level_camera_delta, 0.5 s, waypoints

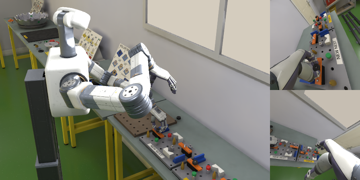R 114 672 1346, 0 100 0, 99 0 16, 96, tips 15 -12 123, 21 106 124, 4 106 125, -13 107 122, -28 104 102. L 131 1063 1611, 0 100 0, -84 0 55, 20, tips 15 -29 124, 24 -64 125, 6 -64 125, -10 -42 56, -22 -41 51. Base. Camera 1126, 0 44 90, 100 1 0

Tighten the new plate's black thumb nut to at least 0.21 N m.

R500500499 L502500500499605500485t501486496i499506498m500505498r500499499l500500500 B500500500
